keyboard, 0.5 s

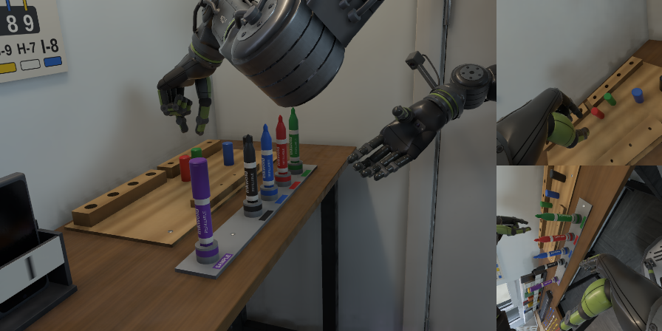R 199 202 743, -67 -8 -74, -49 79 37, 96, tips 15 -12 123, 21 106 124, 4 106 125, -13 107 122, -28 104 102. L -116 183 828, -3 100 1, 83 3 -55, 10, tips 15 -29 125, 15 -64 126, 6 -44 74, -10 -40 66, -21 -39 60. Camera 1045, -2 30 95, 100 6 0

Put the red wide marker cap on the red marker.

L> a21 f30 w32 k1 l1 x1
